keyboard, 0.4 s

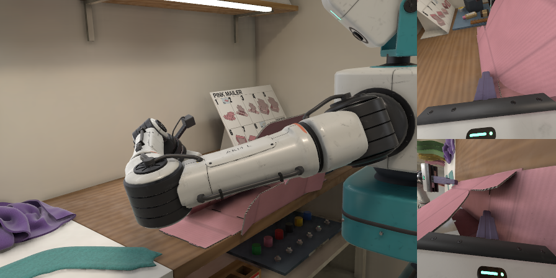R 226 365 1061, -60 56 -57, 40 83 40, 0. L 2 323 951, 53 66 54, 71 1 -71, 0. Base. Camera 380, -1 20 98, 100 4 0

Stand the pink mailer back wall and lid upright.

L> d5 f4 s5 k2 j2
